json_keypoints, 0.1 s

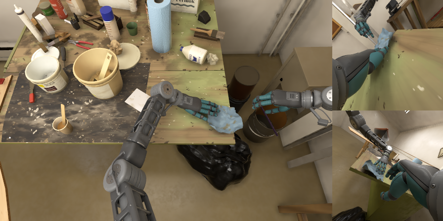R 565 -128 870, 12 41 -90, 21 88 43, 51, tips 15 16 124, 24 82 125, 6 83 125, -10 40 65. L 597 132 765, 8 -23 -97, 16 96 -21, 30, tips 55 -104 74, 27 -144 97, 4 -154 102, -17 -144 98. Base. Camera 193 232 1587, 46 4 -89, 1 -100 -4
{"right": {"points": [550.4, -177.5, 978.1, 557.9, -159.0, 854.6, 572.8, -96.6, 885.3], "thumb": [15.4, 16.3, 124.0], "index": [23.6, 82.4, 125.4], "middle": [6.1, 82.5, 124.7], "ring": [-10.0, 40.1, 64.5]}, "left": {"points": [586.7, 159.8, 881.6, 600.4, 156.3, 759.8, 592.6, 108.5, 770.4], "thumb": [55.3, -104.0, 74.3], "index": [26.9, -143.7, 96.5], "middle": [4.4, -153.5, 101.7], "ring": [-17.4, -144.3, 97.6]}, "base": [0.0, 0.0, 0.000]}

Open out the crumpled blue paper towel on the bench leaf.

{"right": {"points": [550.4, -174.4, 969.4, 559.2, -146.8, 848.2, 571.8, -89.8, 880.5], "thumb": [15.4, 18.3, 125.0], "index": [23.6, 77.4, 125.4], "middle": [6.1, 78.5, 125.7], "ring": [-10.3, 40.1, 66.2]}, "left": {"points": [580.7, 152.9, 857.5, 593.0, 158.7, 737.0, 587.7, 124.0, 739.9], "thumb": [55.1, -104.1, 74.2], "index": [29.9, -117.1, 117.1], "middle": [1.4, -124.5, 123.7], "ring": [-17.4, -144.3, 97.7]}}
